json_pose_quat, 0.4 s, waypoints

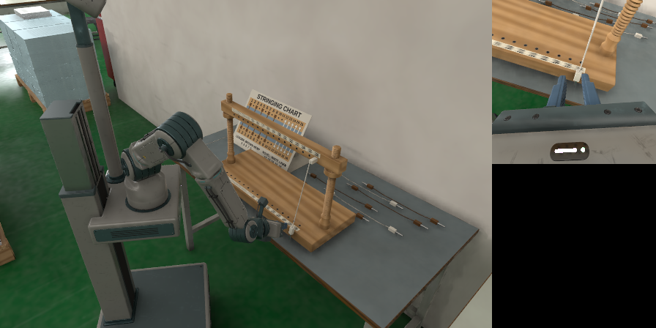R 522 -172 112, 65 57 -51, 74 -64 23, 24. Base. Camera 285 -1073 977, 11 83 -55, 99 -13 0
{"arm": {"position": [0.522, -0.172, 0.112], "rotation": [0.109, -0.763, -0.412, -0.485], "gripper": 0.024}, "base": [0.000, 0.000, 0.000]}

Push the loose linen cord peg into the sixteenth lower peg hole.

{"arm": {"position": [0.539, -0.166, 0.073], "rotation": [0.137, -0.838, -0.243, -0.469]}}
